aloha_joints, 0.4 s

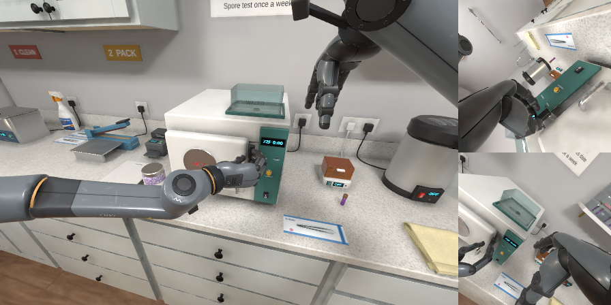R joints 92 49 -37 109 75 -115 69, 521 -64 1324, 0 0 -100, 100 0 0, 96, tips 17 -13 122, 29 106 124, 6 107 125, -18 107 121. L joints 68 85 -80 131 -32 -27 28, 572 75 1157, 100 -1 -1, 1 99 10, 14, tips 17 -32 123, 25 -63 124, 6 -61 124, -14 -59 121. Torso joints 653. Camera 137 22 1433, 84 21 -50, 24 -97 0
[1.187, 1.485, -1.396, 2.292, -0.559, -0.475, 0.481, 0.14, 0.017, -0.032, 0.123, 0.025, -0.063, 0.124, 0.006, -0.061, 0.124, -0.014, -0.059, 0.121, 1.606, 0.859, -0.639, 1.895, 1.305, -2.011, 1.204, 1.00, 0.017, -0.013, 0.122, 0.029, 0.106, 0.124, 0.006, 0.107, 0.125, -0.018, 0.107, 0.121, 0.653]

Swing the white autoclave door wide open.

[0.973, 1.513, -1.334, 2.251, -0.832, -0.454, 0.731, 0.31, 0.017, -0.024, 0.123, 0.026, -0.070, 0.124, 0.006, -0.069, 0.124, -0.015, -0.070, 0.121, 1.602, 0.861, -0.639, 1.898, 1.304, -2.009, 1.204, 1.00, 0.017, -0.013, 0.122, 0.029, 0.106, 0.124, 0.006, 0.107, 0.125, -0.018, 0.107, 0.121, 0.654]
